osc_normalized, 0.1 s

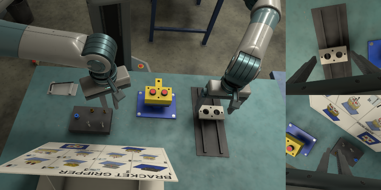R 616 -134 142, 0 0 -100, 9 -100 0, 22. L 689 243 51, 0 0 -100, -34 -94 0, 116. Base. Camera 946 -147 756, -48 18 -86, 30 95 3

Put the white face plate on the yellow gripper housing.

[0.021, -0.073, -0.022, 0.009, -0.002, 0.055, 0.66, 0.000, 0.000, 0.000, 0.000, 0.000, 0.000, -0.82, 0.000, 0.000, 0.000]
